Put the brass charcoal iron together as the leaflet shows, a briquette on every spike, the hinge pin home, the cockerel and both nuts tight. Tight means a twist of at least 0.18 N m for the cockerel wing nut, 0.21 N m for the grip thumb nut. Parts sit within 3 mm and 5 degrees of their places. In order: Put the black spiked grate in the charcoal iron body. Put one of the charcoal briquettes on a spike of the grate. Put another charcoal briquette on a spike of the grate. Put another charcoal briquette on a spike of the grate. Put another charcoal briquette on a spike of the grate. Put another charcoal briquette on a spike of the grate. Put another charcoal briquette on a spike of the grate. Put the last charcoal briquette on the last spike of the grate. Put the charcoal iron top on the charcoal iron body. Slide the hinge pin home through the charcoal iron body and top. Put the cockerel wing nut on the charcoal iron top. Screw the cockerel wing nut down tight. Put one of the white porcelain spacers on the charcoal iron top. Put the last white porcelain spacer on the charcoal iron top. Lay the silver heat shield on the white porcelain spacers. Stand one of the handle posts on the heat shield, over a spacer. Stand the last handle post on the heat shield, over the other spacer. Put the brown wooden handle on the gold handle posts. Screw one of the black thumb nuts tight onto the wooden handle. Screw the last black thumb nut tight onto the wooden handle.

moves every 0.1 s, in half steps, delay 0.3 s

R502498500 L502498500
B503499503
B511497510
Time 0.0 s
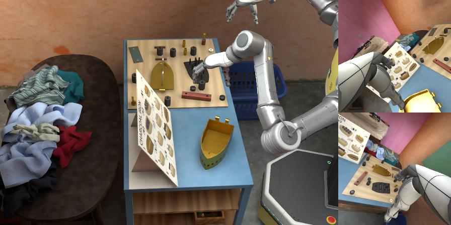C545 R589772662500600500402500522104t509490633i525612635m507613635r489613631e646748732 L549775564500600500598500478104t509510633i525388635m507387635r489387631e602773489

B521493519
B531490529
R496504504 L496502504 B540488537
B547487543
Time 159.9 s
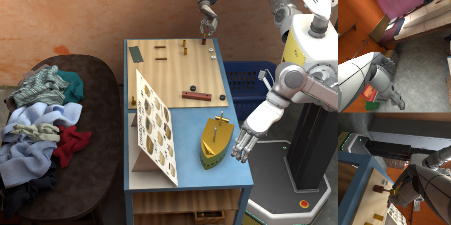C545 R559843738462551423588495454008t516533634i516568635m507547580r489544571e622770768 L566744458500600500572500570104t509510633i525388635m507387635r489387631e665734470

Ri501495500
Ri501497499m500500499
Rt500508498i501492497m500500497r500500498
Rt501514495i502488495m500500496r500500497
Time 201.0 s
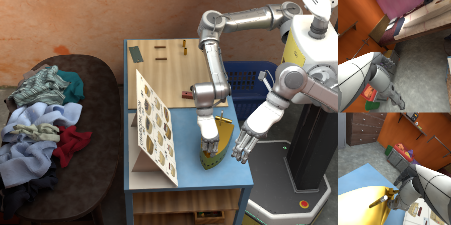C545 R550834529500600499523499403029t513519634i516583635m507547580r489543571e553763638 L566745457500600500572500570104t509510633i525388635m507387635r489387631e665734470

R502498502500472500500t501504500i500495500
R502498502500474500500t501504500i500495500
Rt501504500i500495500
Rt501504500i500495500
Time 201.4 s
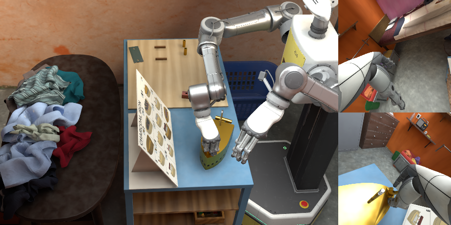C545 R550834528500600499541499409021t514525634i516576635m507547580r489543571e553770637 L566745457500600500572500570104t509510633i525388635m507387635r489387631e665734470

Rt501505500i500495500
Rt501504500i500495500
Rt501504500i500495500
R502498502500504500500t500504500i500494500
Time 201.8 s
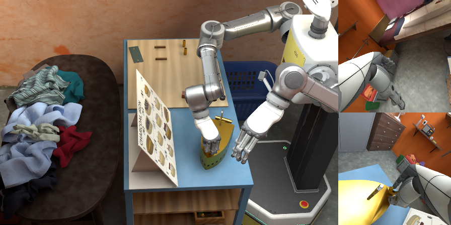C545 R550834528500600499549499413013t515530634i517570636m507547580r489543571e554773634 L566745457500600500572500570104t509510633i525388635m507387635r489387631e665734470

R502498502500526500500t501504500i501494500
R502498502500550502500t501504500i501494500e492450521
R503496505500562502500t501504500i501494500
R503496505500564500500t501504500i500499499
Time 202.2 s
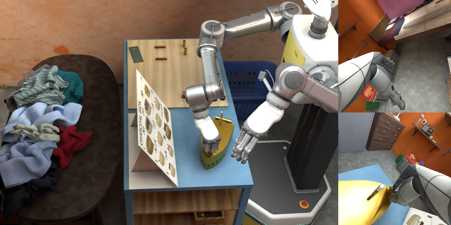C545 R550834528500600499546499411004t516535634i517564636m507547581r489543571e554773634 L566745457500600500572500570104t509510633i525388635m507387635r489387631e665734470

R503498505500562500500i500499499e506448501
R501498504498562502500t501515495i503480493m500500498r500500499
R502498502498564502500t503529487i506466484m500500496r500500497
R504498503498564500500t505538479i509457475
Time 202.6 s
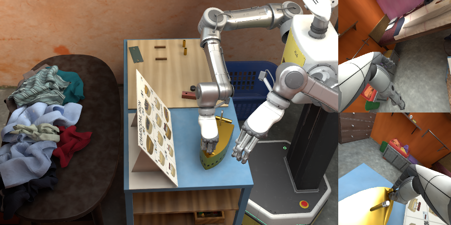C545 R550834528500600501505501400000t516538635i517562636m507547581r489543571e553760638 L567745457500600500572500570104t509510633i525388635m507387635r489387631e665734470

R504498503498564500500t505537480m500500497r500500497
R504498503500564502500t505537480m500500497r500500497
R504498503500564502500t505537481m500500497r500500497
R504498503500564500500t504536481m500500497r500501497e518500459
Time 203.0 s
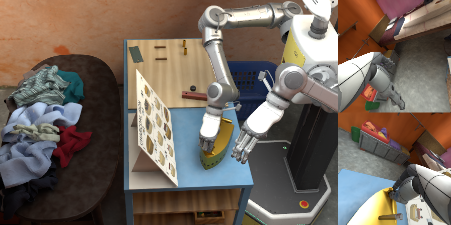C545 R550834529500600500461500408000t517541634i517559636m507547577r489543568e553757638 L566745457500600500572500570104t509510633i525388635m507387635r489387631e665734470

R504498503500562500500t504537480m500500497r500501497
R504498501502562500500t504537480m500500497r500501497
R504498501502564500500t504537480m500500497r500501497
R504498501502564500500t505537480m500500497e537494438
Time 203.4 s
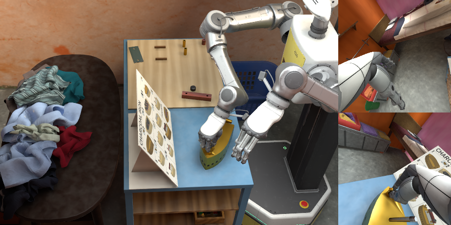C545 R550834529500600500424500435000t517541634i517559636m507548573r489544564e555760633 L566745457500600500572500570104t509510633i525388635m507387635r489387631e665734470

R504498501502564500500t504537480m500501497r500501499
R504498501502564502500t504538480r500501499e542498439
R504498501502564502500t504538480
R504498501502566500500t505538480i508460476
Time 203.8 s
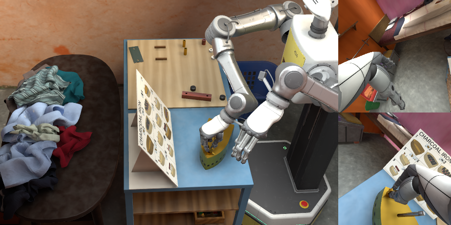C545 R550834529500600500403500474000t517540634i518559636m507548569r489545561e560759623 L566745457500600500572500570104t509510633i525388635m507387635r489387631e665734470

R504498501500566500500t505539480
R506498499500560500500t505539480e538548450
R504498499502538500500t505539480 Le498500498
Rt505539480
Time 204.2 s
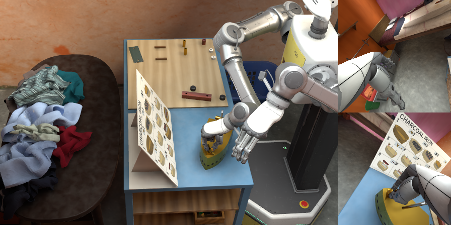C545 R550834529500600501402500519000t517539634i519559636m507549568r489546560e568760612 L566745457500600500572500570104t509510633i525388635m507387635r489387631e665734470

Rt505539479
Rt505540479
R502498502500500500500t505540479
Rt506540479
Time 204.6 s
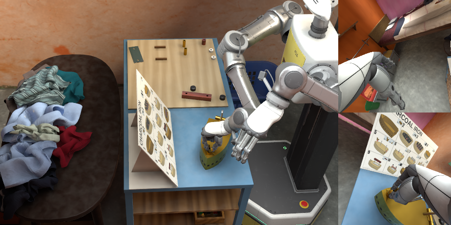C545 R550834529500600501408500539000t517539634i519559636m507549568r489546560e572766607 L566745458500600500572500570104t509510633i525388635m507387635r489387631e665734470

Rt506540479
Rt506540479
R502498502500500500500t506540479
Rt506540479
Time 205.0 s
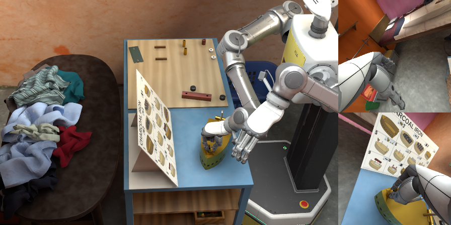C545 R550834529500600501407499537000t517539634i519559636m507549568r489546560e572766607 L566745457500600500572500570104t509510633i525388635m507387635r489387631e665734470

Rt506540479
Rt506540479
R502498502500500500500t506540479
Rt506540479
Rt506540479
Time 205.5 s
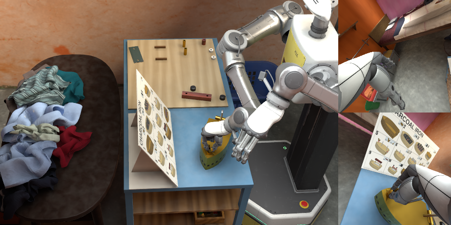C545 R550834529500600501407499536000t517539634i519558636m507549568r489546560e571766608 L566745457500600500572500570104t509510633i525388635m507387635r489387631e665734470

Rt507540479i507461477
Rt507540479
R502498500500506500500t503522492i502479491
R504498501500510500500t500501500i501500500
R504498499500512500500t500499500i500501500
hold
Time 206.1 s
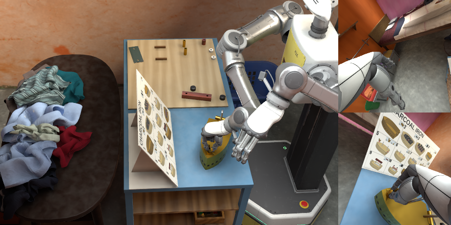C545 R550834529500600501406499535000t517539634i519558636m507549568r489546560e571766608 L566745457500600500572500570104t509510633i525388635m507387635r489387631e665734470

Rt500500499i499500499
R504498503t500500499i499500499
Rt500497499i499504499m500500501r500500501
Rt499494500i498509499m500499506r500498505
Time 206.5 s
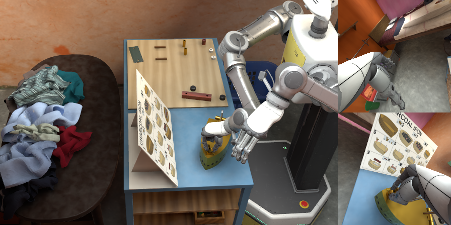C545 R550834529500600501408499540003t516536635i520561637m507549568r489546560e572767606 L566745457500600500572500570104t509510633i525388635m507387635r489387631e665734470

Rt498491500i497513499m500497506r500499506
Ri497511499m500500505r500499506
R502498502t500498500i499504500m500501504r500499506
Rm500501504
